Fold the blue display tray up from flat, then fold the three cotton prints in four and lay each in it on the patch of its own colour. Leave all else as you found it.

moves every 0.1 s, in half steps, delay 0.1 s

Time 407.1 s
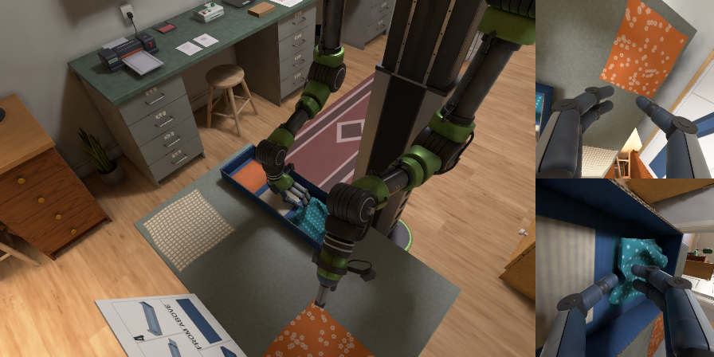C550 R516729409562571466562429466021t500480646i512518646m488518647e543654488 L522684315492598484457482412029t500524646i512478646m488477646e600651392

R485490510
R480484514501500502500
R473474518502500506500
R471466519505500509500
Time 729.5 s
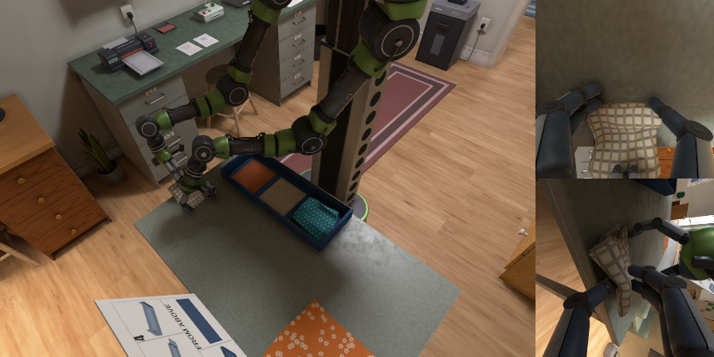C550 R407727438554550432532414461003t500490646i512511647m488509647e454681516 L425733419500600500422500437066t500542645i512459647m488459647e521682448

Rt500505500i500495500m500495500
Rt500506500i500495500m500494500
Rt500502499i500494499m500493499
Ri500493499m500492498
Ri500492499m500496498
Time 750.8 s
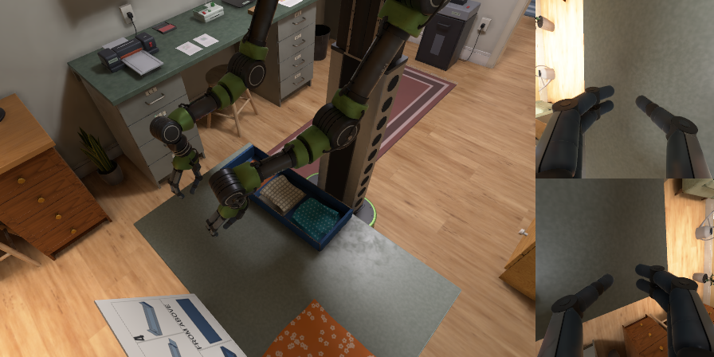C550 R421714413484587454432456441030t500476645i512523646m488523647e477650492 L454714376452587490568544559029t500524646i512477647m488478646e541649417

B498552503
B498557503
B498560504
L504500492 B498561503
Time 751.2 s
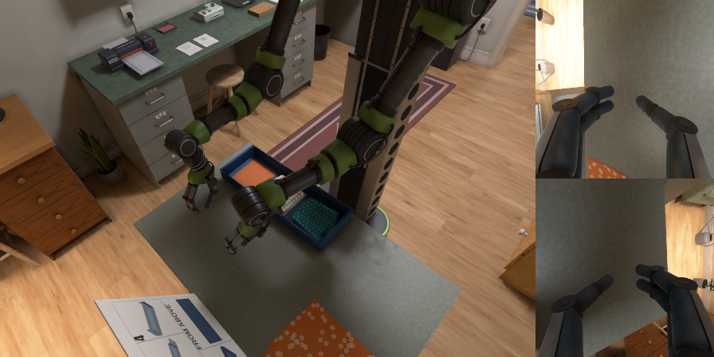C550 R436714397485587453433456441030t500476645i512523646m488523647e494650472 L470714360453587489568544559029t500524646i512477647m488478646e559649398

B498564503
B498568504
B498570504
B498570504
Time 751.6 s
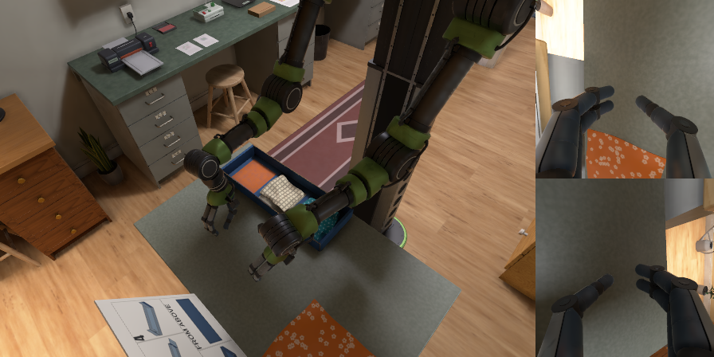C550 R457715373485587454433457439030t500476645i512523646m488523647e514650450 L490715336453587490567543561029t500524646i512477647m488478646e580650377

B497568504
B497567504
R495500504 B498565503
B498563503
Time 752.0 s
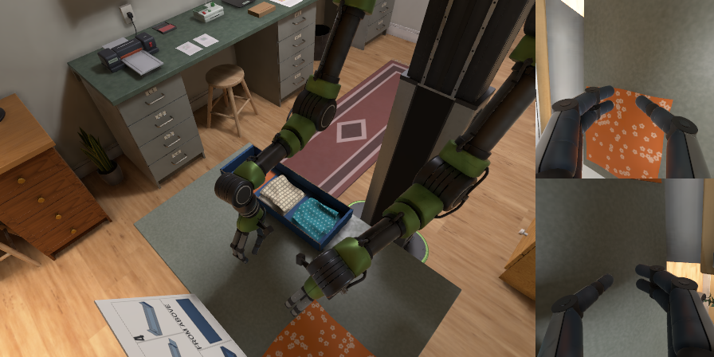C550 R478714352486587453434456439030t500476645i512523646m488523647e534650429 L512714315452587489566544561029t500524646i512477647m488478646e601650357

B498560504
B498557504
B498553503
B498548502
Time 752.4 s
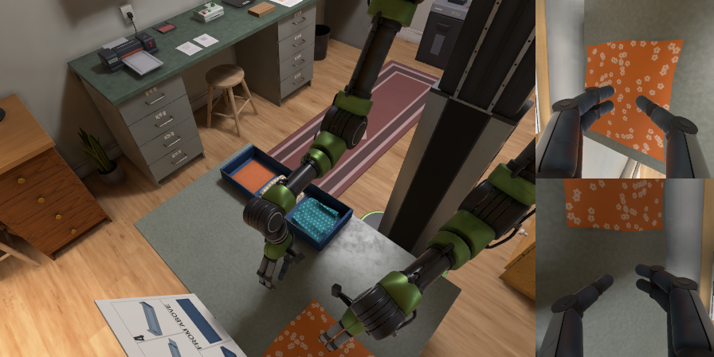C550 R497714332486587453435456438030t500476645i512523646m488523647e551650411 L531714295452587489565544562029t500524646i512477647m488478646e619650339

B499543502
B499538502
B499532502
B499526502
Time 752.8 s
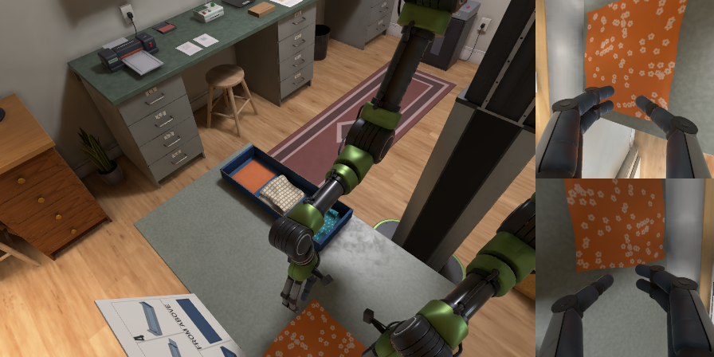C550 R510714318487587453435456438030t500476645i512523646m488523647e563650399 L544714283453587488565544562029t500524646i512477647m488478646e631650327

B500520501
B500513501
B500506500
hold
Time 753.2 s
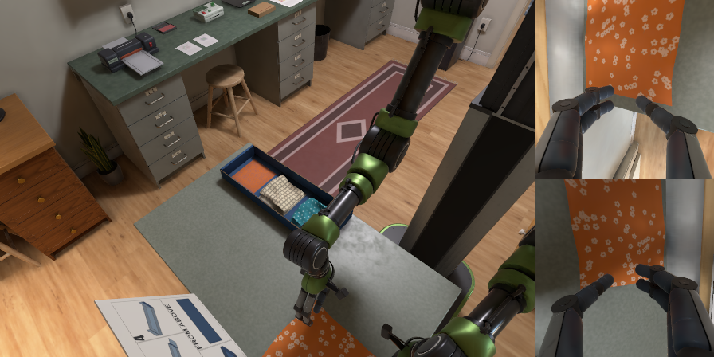C550 R516714312487587453435456437030t500476645i512523646m488523647e567650394 L550714277453587488565544562029t500524646i512477647m488478646e635650323

hold
hold
hold
hold
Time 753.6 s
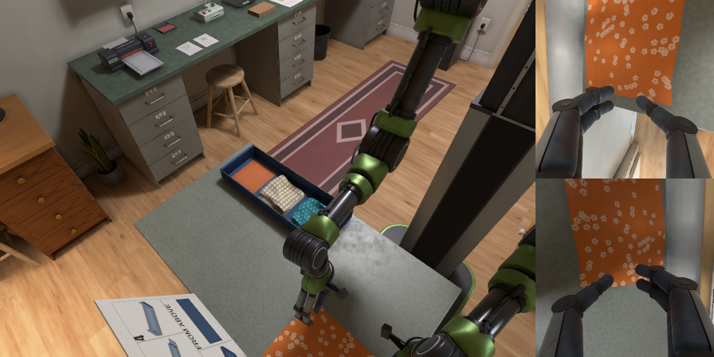C550 R515714313487587453435456438030t500476645i512523646m488523647e567650394 L549714277453587488565544562029t500524646i512477647m488478646e635650323

R500520503503500497500 L500520503503500497500
R497542505506500495500 L495542504506500495500
R492560509508502494500 L490560506508500494500
R491568508509502492500 L490568506508502491500
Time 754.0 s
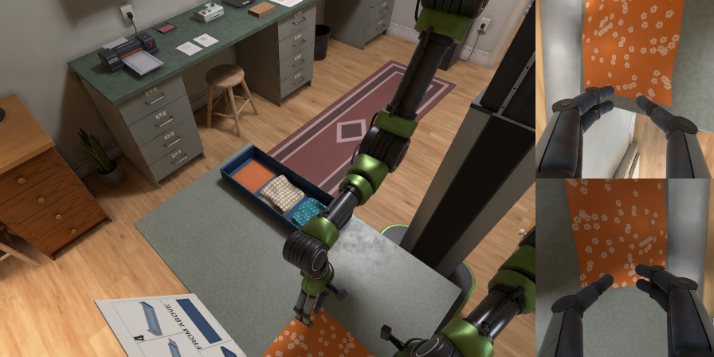C550 R515718313488588454435459437030t500476645i512523646m488523647e565648392 L549718277454588490565542563029t500524646i512477647m488478646e632648321

R491568508509502492500 L490570506508502491500
R494564508509500492500 L494566508508502491500
R496544508 L496546508506500495500
R500522506503500497500
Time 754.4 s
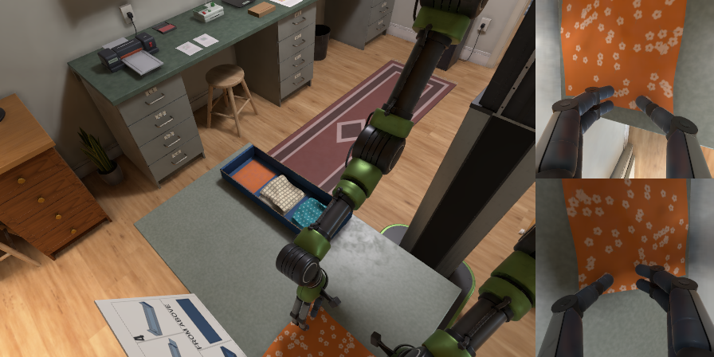C550 R513729314492591459432465435030t500476645i512523646m488523647e559642387 L547729278459591494568535564029t500524646i512477647m488478646e625641316

hold
R504500505
hold
Lt500501500
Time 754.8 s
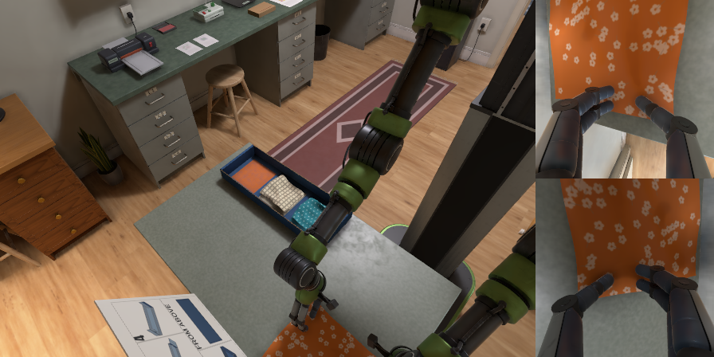C550 R513731315492591460432466435030t500476645i512523646m488523647e559642386 L547731279459591495568534565029t500523645i512477647m488478646e624640316

hold
L503498500
R503496500 L506496500t500502500
hold
hold
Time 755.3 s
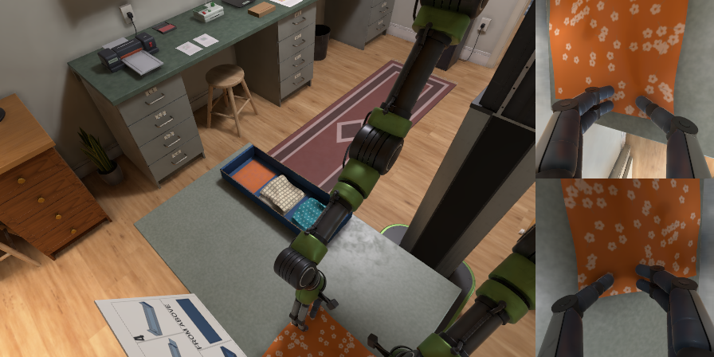C550 R513731315492591460432466435030t500476645i512523646m488523647e559642386 L547731279459591495568534565030t500524645i512477647m488478646e624641316

R504496502
hold
Lt500500501
hold
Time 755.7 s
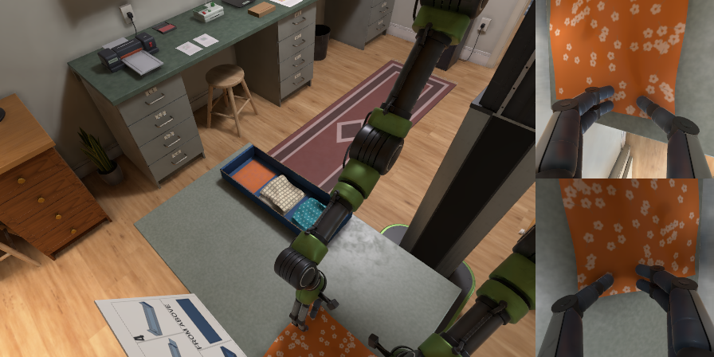C550 R513731315492591460432466435030t500476645i512523646m488523647e559642386 L547731279459591495568534565030t500525645i512477647m488478646e624641316

hold
R503500500 L501500502
R502502499 L501502502
R502502499 L500502500
R502502499 Lt500500499
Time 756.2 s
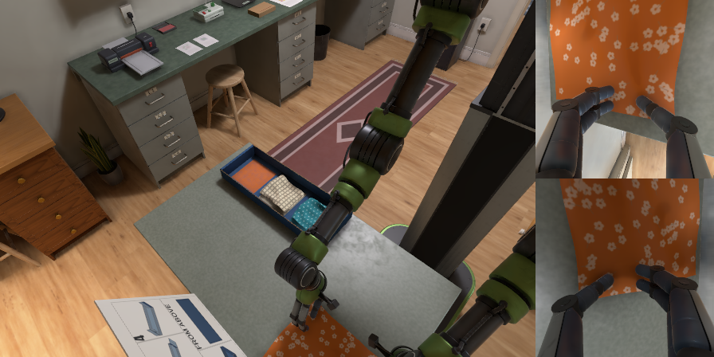C550 R513731314493591460432466435030t500476645i512523646m488523647e559642386 L547731279459591495568534565030t500524646i512477647m488478646e624640316

R502504499
L501502502
hold
Rt500498501
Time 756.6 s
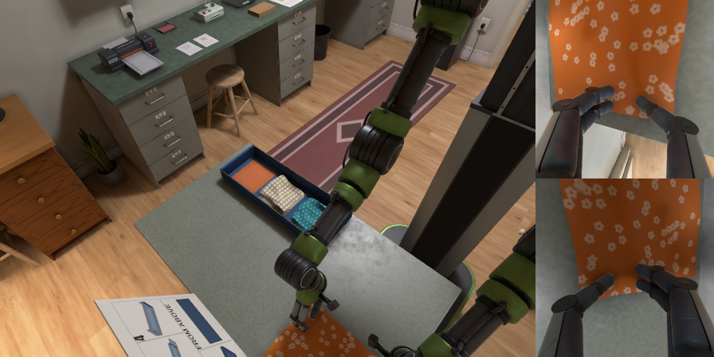C550 R513731314493591460432466435029t500477645i512523646m488523647e558641385 L547731279459591495568534565029t500524645i512477647m488478646e623640315

Lt500501501
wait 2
R508502506 L508502506
R522504520t500497501 L521502522
R536506533 L534506534
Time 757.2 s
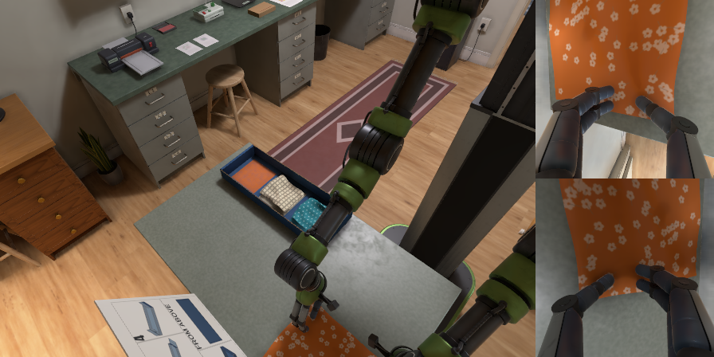C550 R513731314493591460432466435028t500478645i512523646m488523647e559642386 L548731279459591495568534565028t500523645i512477647m488478646e625641316

R548510544 L544510546t500503501
R553514547t500494502 L547512549
R553518547 L548516551t500506502
R552520545t500491503 L548518551t500508502
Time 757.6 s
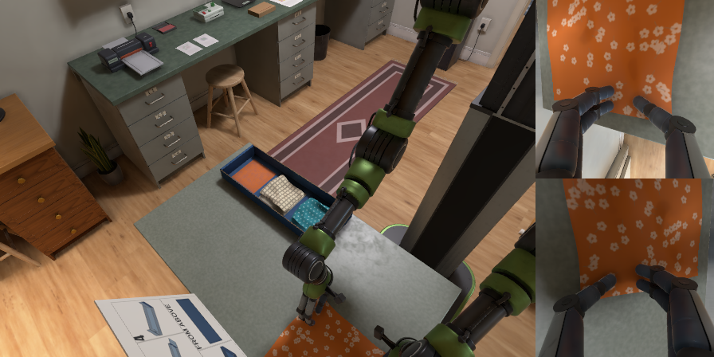C550 R520732320492591459432465435025t500481644i512523646m488523647e567650395 L553732285459591494568535565024t500519644i512477647m488478646e634649323

R553522547t500489503 L547520549t500510503
R553522547t500485504 L548522551t500513504
R556524550t500482504 L550522552t500516504
R556524550t500479505 L551524554t500519505
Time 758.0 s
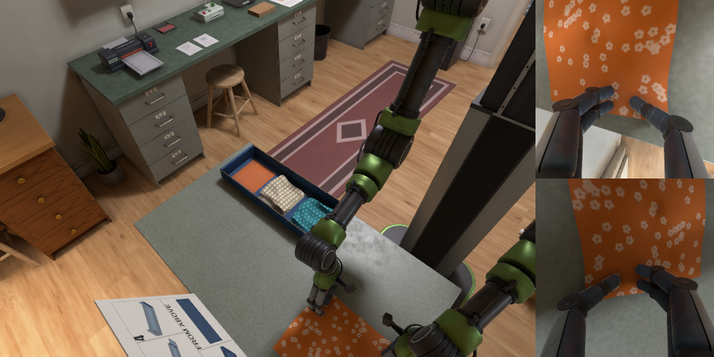C550 R527733326492591459432465435019t500487642i512523646m488523647e574655402 L560733292458591494568535565019t500513642i512477647m488478646e642655330

R557526551t500476505 L554524554t500523506
R557528551t500473506 L554526554t500526506
R558528553t500470506 L555528556t500529506
R551528548t500467507 L549528548t500532507
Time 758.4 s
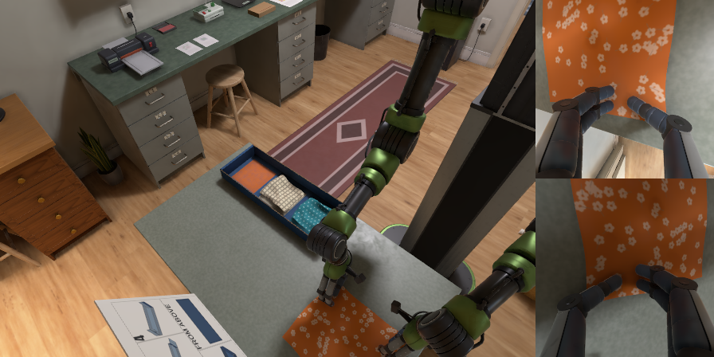C550 R534733332491591458432464436017t500489641i512523646m488523647e581659410 L567733299458590494568536564017t500512641i512477647m488478646e651658336

R537528537t500464507 L538528536t500535507
R524528525t500461507 Lt500538507
Rt500459507 Lt500541507
Rt500457506 Lt500543506
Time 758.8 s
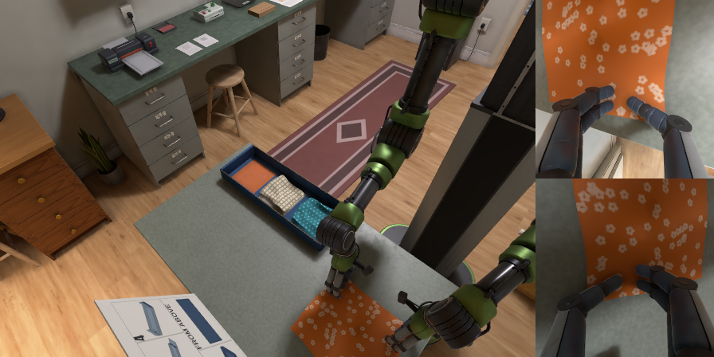C550 R539733336491590458433464436017t500488641i512523646m488523647e584660414 L571733303457590494567536564017t500511641i512477647m488478646e655660338

Rt500456506 Lt500544506
Rt500455506 Lt500545505
R512526514 L513526512
R513524515 L513524512t500544505
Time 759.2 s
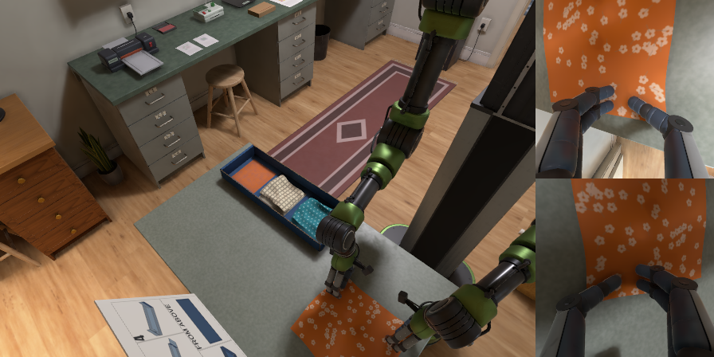C550 R538733336491590458433464436019t500487641i512523646m488523647e584660414 L570733303457590494567536564019t500514641i512477647m488478646e655660338

R512522514 L513522512
R512522514 L512522511t500541505
L512522511
R512524514
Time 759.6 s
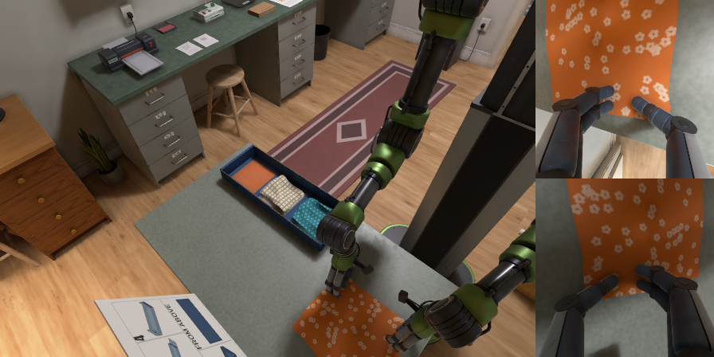C550 R539732336491591458433464436023t500482643i512523646m488523647e585660414 L571732303458590494568536565024t500519643i512477647m488478646e655660339

hold
hold
hold
R512524514 L512522511
R512520514 L512520511
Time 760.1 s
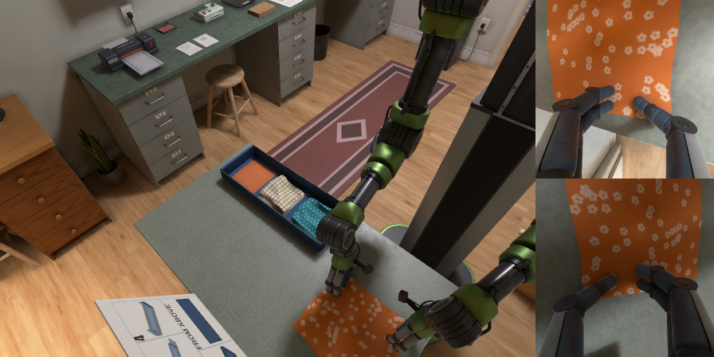C550 R539732336492591459432464435025t500480644i512523646m488523647e585660414 L571732303458591494568535565026t500520644i512477647m488478646e655660339

R512516514 L512516511
R510514512 L513514510
hold
Lt500531502
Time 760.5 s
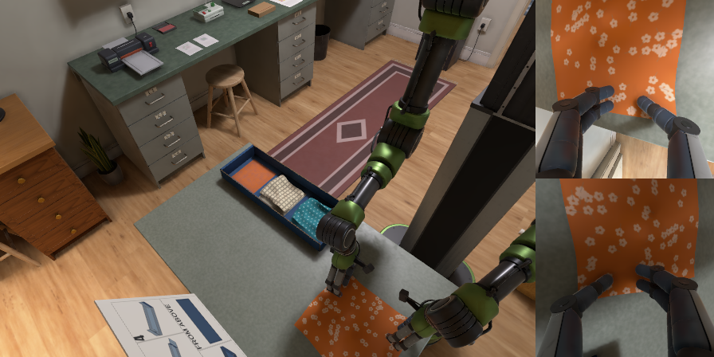C550 R539731336492591459432465435033t500473646i512523646m488523647e585660414 L571731303458591495568535565033t500528646i512477647m488478646e655660339

Rt500470501 Lt500528501
Rt500471501 Lt500527501
Rt500472501 Lt500526501
Rt500473502 Lt500524502
Rt500474502 L509522508
Rt500475502 Lt500523502
R510520512t500476502 L509520508t500522502
R510516512 L509516508t500521502
R509514511t500477502 L509512508t500520503
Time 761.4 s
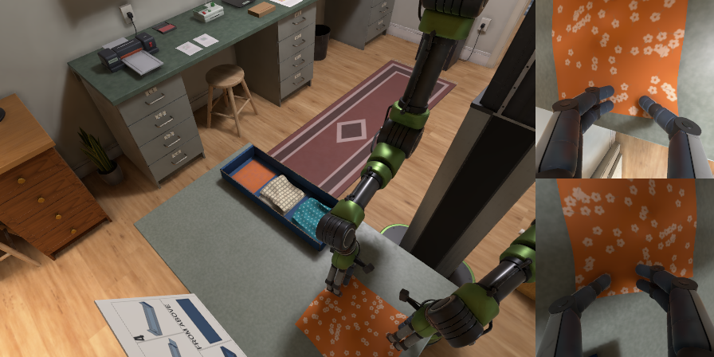C550 R539731336492591459432465435034t500472646i512523646m488523647e585660414 L571731303459591495568535565034t500528646i512477647m488478646e655660339

R509510511t500478502 L509510508t500519503
R508510509t500480502 L509508508t500518502
Rt500481502 Lt500516502
Rt500484502 Lt500514501
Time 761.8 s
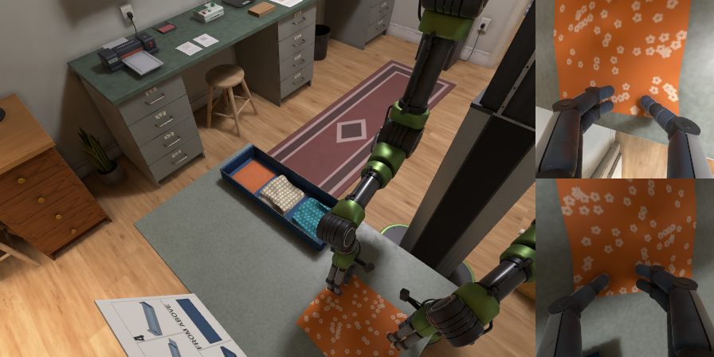C550 R539730337492591459432466435036t500470647i512523646m488523647e585660415 L571730303459591495568534565036t500531647i512477647m488478646e656660339

Rt500485502 L507512505t500512501
Rt500487502 Lt500510501
Rt500488501 Lt500509501
R505512506t500489501 Lt500507501
Rt500490501 Lt500506501
Rt500491501 Lt500505500
R504510505t500492501 Lt500504500
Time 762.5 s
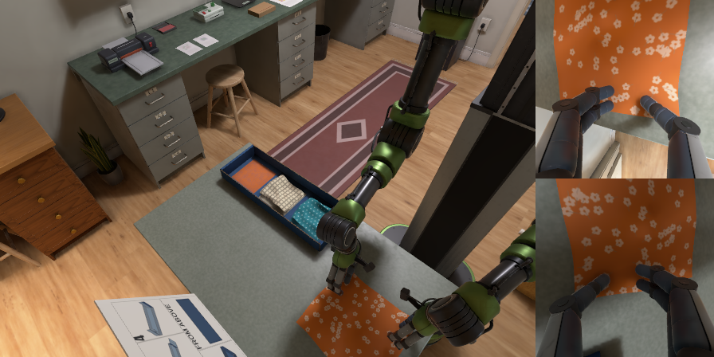C550 R540730337493591460432466435035t500471647i512523646m488523647e585660415 L572730304459591495568534565035t500530647i512477647m488478646e656660339

R504508505t500493501 L504508502t500503500
R504506505t500494501 Lt500503501
Rt500494501 Lt500502501
Rt500495501 Lt500501501
Rt500496501
R503506503 Lt500500501
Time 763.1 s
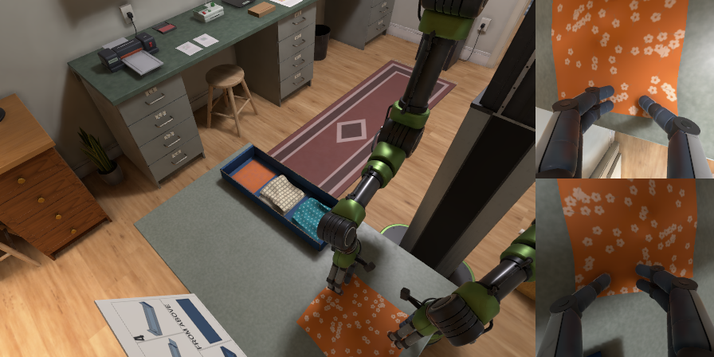C550 R540731338493591460432466435034t500472647i512523646m488523647e586661415 L572731304459591495568534565033t500528647i512477647m488478646e656660339

Rt500497500 Lt500499500
Rt500498500
Lt500499499 B499500500
Rt500498500 Lt500499500 B497500500
Rt500499500 Lt500499500 B495500500
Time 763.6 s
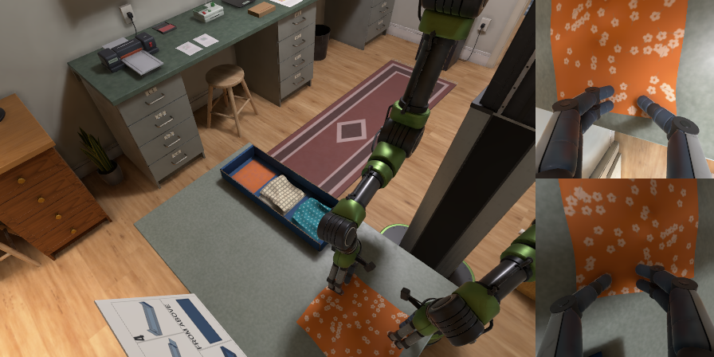C550 R540731338493591460432466435032t500474646i512523646m488523647e586661415 L572731304459591495568534565030t500525646i512477647m488478646e656660340

L503502503 B493500500
Rt500498501 B492500500
Rt500498501 B490500500
B489500500
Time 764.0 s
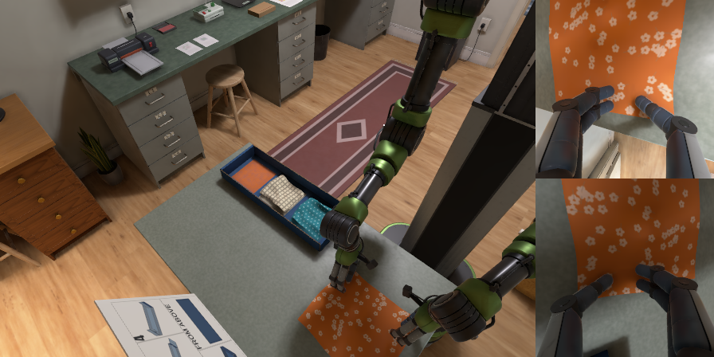C550 R543731340493591460432466435031t500475646i512523646m488523647e589661418 L575731307459591495568534565029t500523645i512477647m488478646e659660342

B488500500
Rt500498501 B487500500
Lt500502500 B486500500
Lt500503500 B485500500
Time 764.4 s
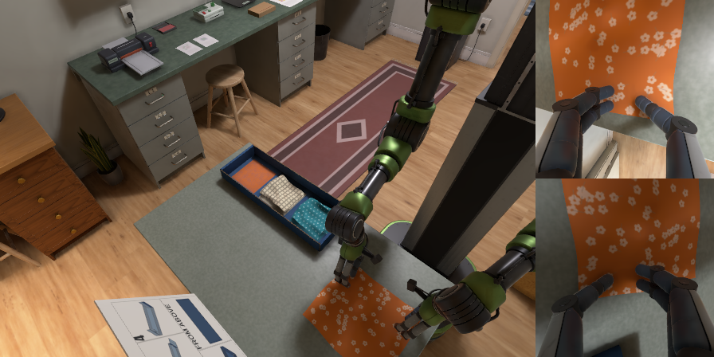C550 R547731344493591460432466435030t500476646i512523646m488523647e593661422 L579731310459591495568534565028t500523645i512477647m488478646e663660346

B484500500
B483500500
B483500500
Rt500497500 B483500500
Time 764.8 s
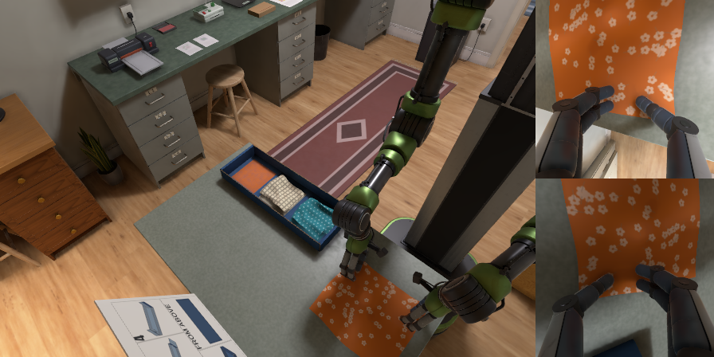C550 R552731349492591460432466435030t500476646i512523646m488523647e598661427 L584731315459591495568534565030t500524645i512477647m488478646e668660351

Lt500502501 B483500500
L500500500 B483500501
B484500501
B484500500
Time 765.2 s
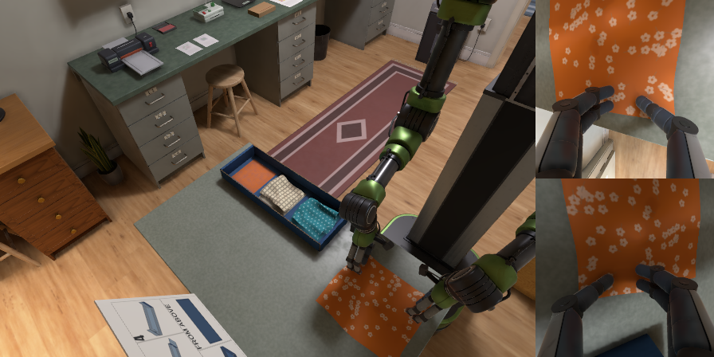C550 R557731354493591460432466435030t500476645i512523646m488523647e603661431 L589731320459591495568534565029t500524645i512477647m488478646e673660356

B485500500
Rt500497501 B485500500
B486500500
B487500500
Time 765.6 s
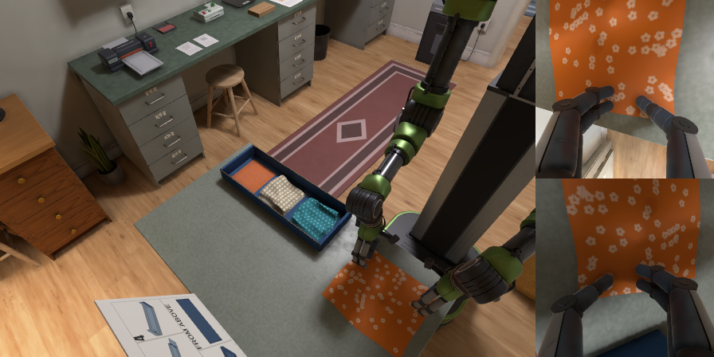C550 R562731358493591460432466435030t500476645i512523646m488523647e607661436 L594731324459591495568534565029t500524645i512477647m488478646e678660360

Lt500503501 B489500500
B491500500
B492500500
B493500500
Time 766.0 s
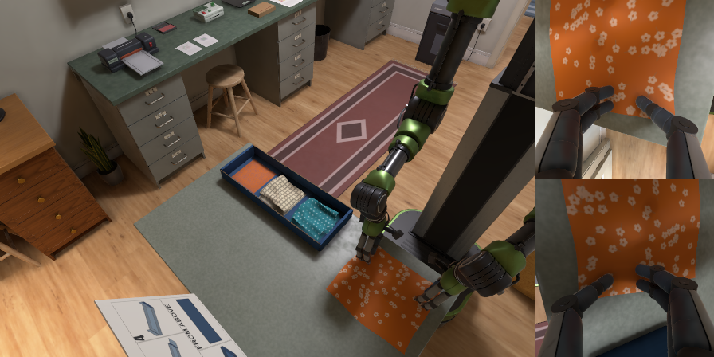C550 R565731361493591460432466435030t500476645i512523646m488523647e610660438 L597731327459591495568534565029t500524646i512477647m488478646e681660363

B494500500
B496500500
hold
hold
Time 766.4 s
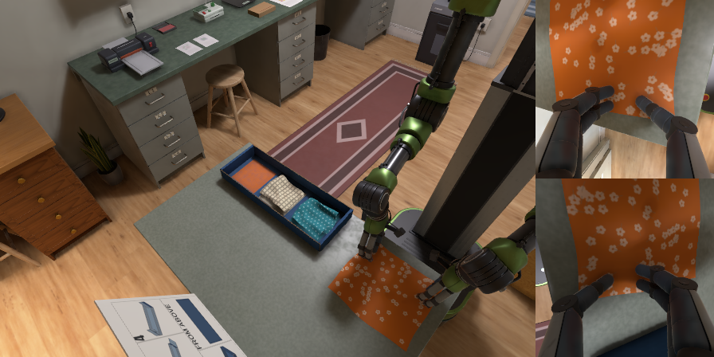C550 R566731362492591460432466435030t500476646i512523646m488523647e612661440 L598731329459591495568534565029t500524646i512477647m488478646e682660364

hold
R509500511 L509500508
R517500520 L520500517
R526500530 L528500524
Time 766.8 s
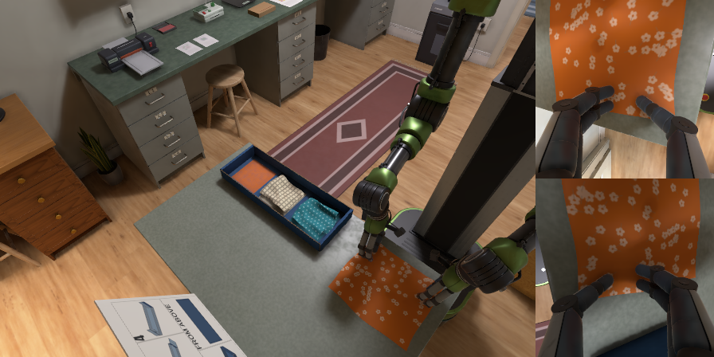C550 R567731363493591460432466435030t500476646i512523646m488523647e612661441 L599731329459591495568534565029t500524646i512477647m488478646e683660365

R528500534 L533500527
R531500534 L533500527
R530500532 L533500527
R530500532 L532500525t500503500
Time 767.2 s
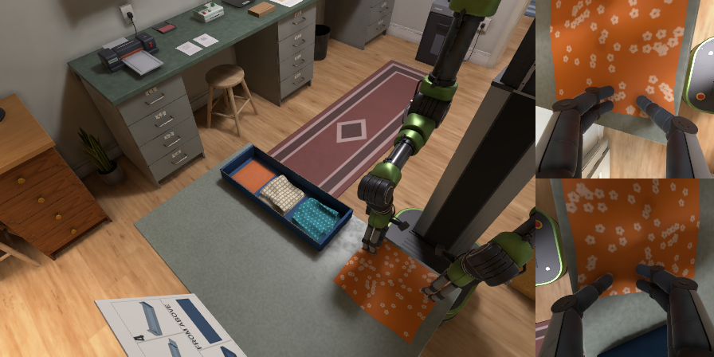C550 R572731369492591460432466435031t500475646i512523646m488523647e617662446 L604731334459591495568534565030t500525646i512477647m488478646e688662368

R527500532 L529500525
R521500524 L521500519
Rt500498500 L513500512t500502500
hold
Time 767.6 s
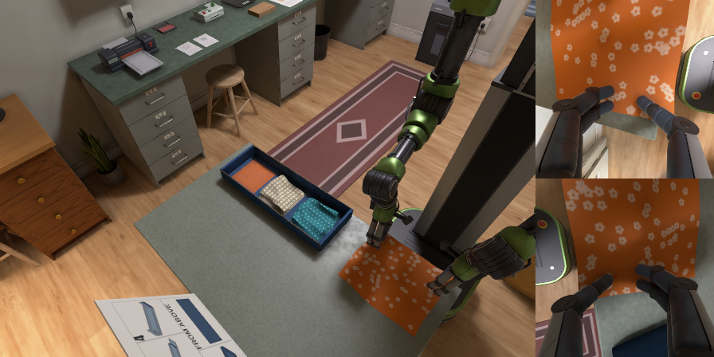C550 R575731372492591460432466435031t500475646i512523646m488523647e620662450 L608731336459591495568534565031t500525645i512477647m488478646e693662371

Rt500499500 Lt500501500
hold
hold
R504500505 L505500503t500500501
R508500509t500500501 L508500506
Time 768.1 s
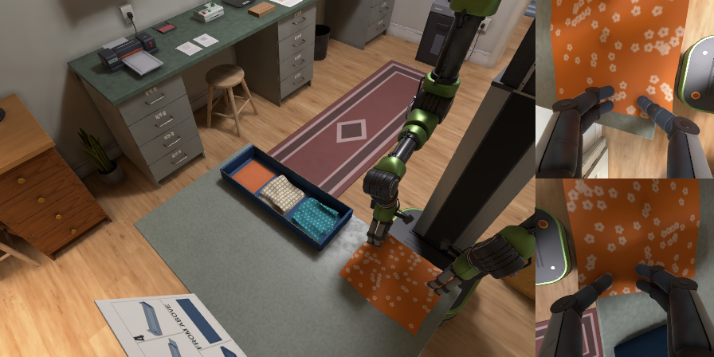C550 R575731372493591460432466435031t500475645i512523646m488523647e620662450 L608731336459591495568534565031t500525645i512477647m488478646e693662371

L508500506
hold
R504500502t500499500 L504500505t500501500
hold
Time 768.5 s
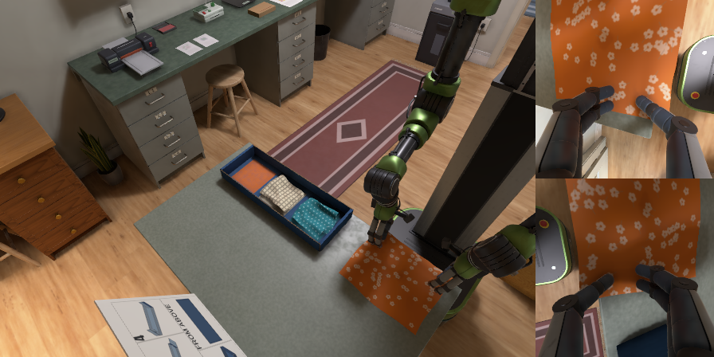C550 R576731373493591460432466435030t500476646i512523646m488523647e621662451 L609731337459591495568534565029t500524646i512477647m488478646e694662371

hold
hold
hold
R501486502 L501486502
R501474502 L501474502
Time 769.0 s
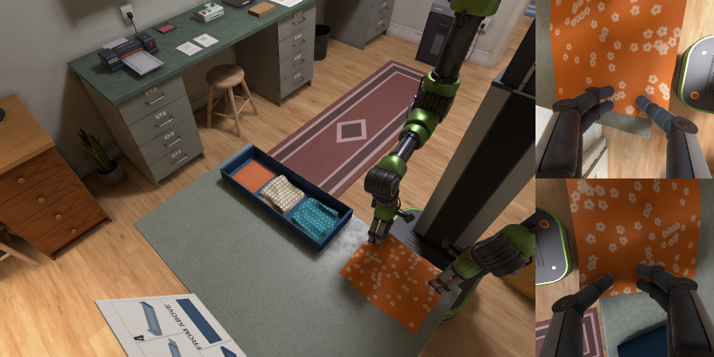C550 R576731373493591460432466435030t500476646i512523646m488523647e621662451 L609731337459591495568534565030t500524646i512477647m488478646e694662371

R501472502 L500474500
L500482500t500499500
hold
hold
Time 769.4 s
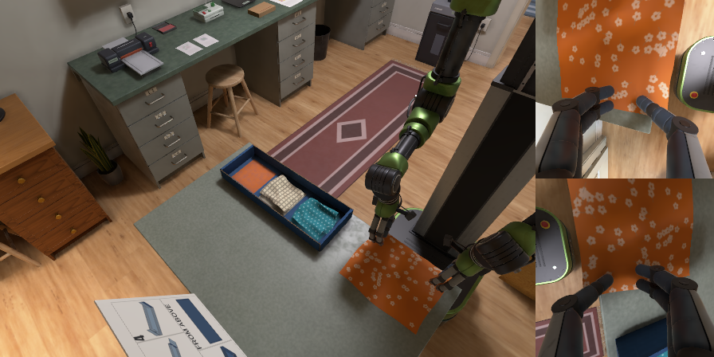C550 R576728373492591460432466435030t500475646i512523646m488523647e621662452 L609728337459591495568534565030t500524646i512477647m488478646e694662372

hold
hold
R511498517492500506500t500495500i500505500m500505500 L517498514492500506500t500505500i500495500m500494500
R522496532486500514500 L533496527486500514500
R533496545480500520500 L545498538478500521500
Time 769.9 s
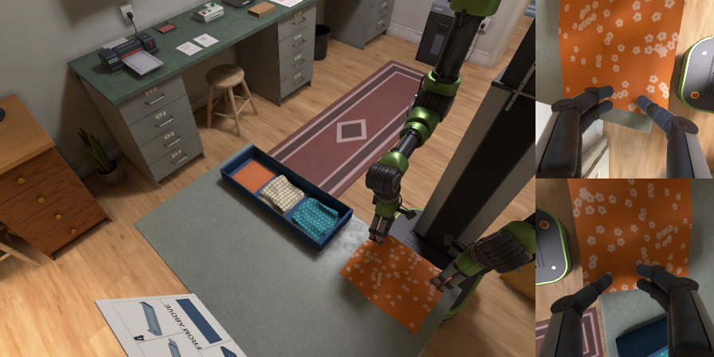C550 R577728375489589456434460437038t500471646i512527646m488527647e624663455 L611727339455589491566540563037t500528646i512474647m488473647e698662374

R537498547478502524500 L549498542477500525500i500498500m500498500
R540502544477502525500 L548504541475500526500t500501500
R538510539477500525500 L544510539475500526500
R534516534475500524500 L536520533475500526500
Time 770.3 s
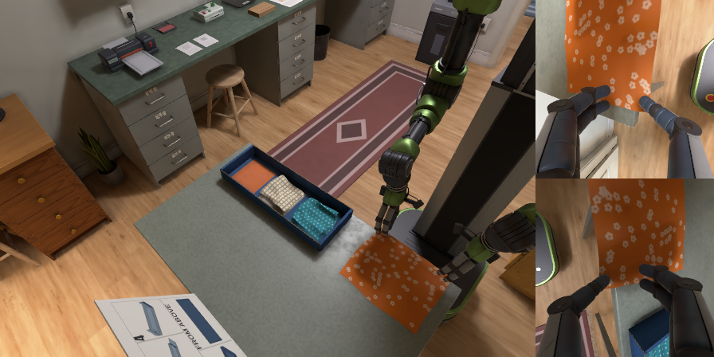C550 R583728382477581446440444443040t500471646i512528646m488528647e634661469 L618728345444580480560557557040t500529646i512472647m488472647e714661382

R527522529477500522500 L529528528475500526500
R524530525477500522500 L521536519475500526500
R518534519478500524500 L515540511477500525500
R509538508477500525500 L503538500478502524500
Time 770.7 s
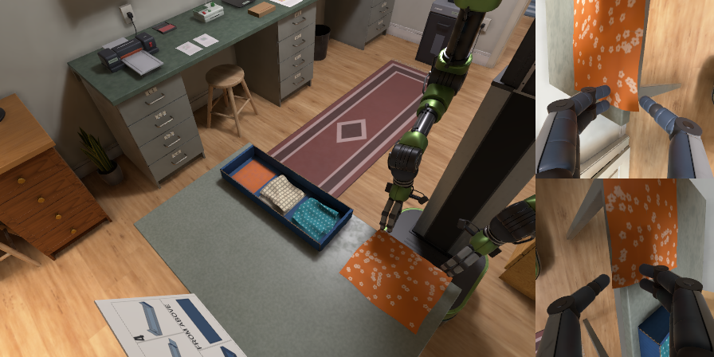C550 R586732385468570436448431451040t500470646i512528646m488528647e641657480 L621733348433568470551571548040t500529646i512472647m488472647e726658385

R497536497478500524500 L489534491481502521500
R478530480483500517500 L475526477486500514500
R463522466489500512500 L467514468
R466512469 L472506474
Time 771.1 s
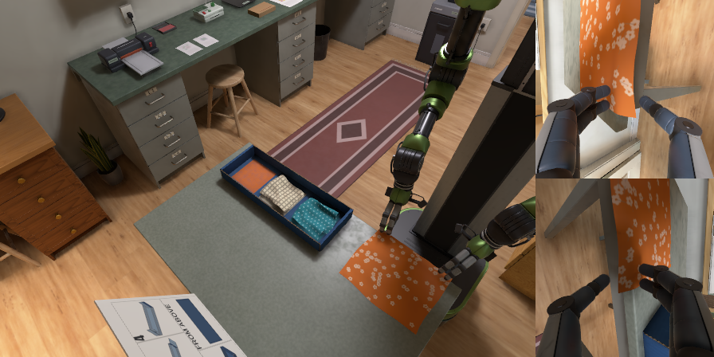C550 R584737383462561431454422457040t500470646i512528646m488528647e641657481 L618737345428560465545578543040t500529646i512472647m488472647e725658384

R480506480497500503500 L483502483498500501500
hold
hold
R501498502
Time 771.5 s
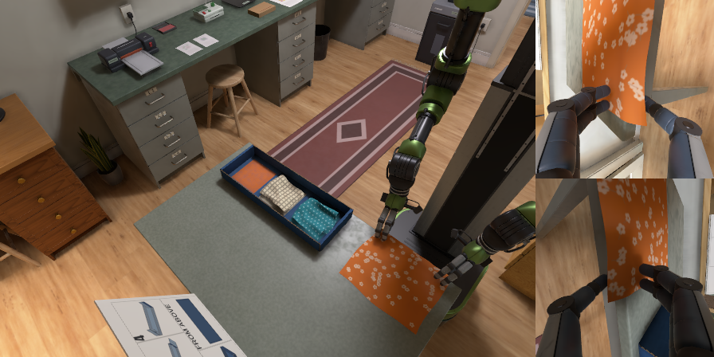C550 R581737380461560430455421458040t500470646i512528646m488528647e639658479 L615737343428560465544579542040t500529646i512472647m488472647e723659384

hold
R500494500 L501494502
R500484500 L501484502
R498474501 L503474500
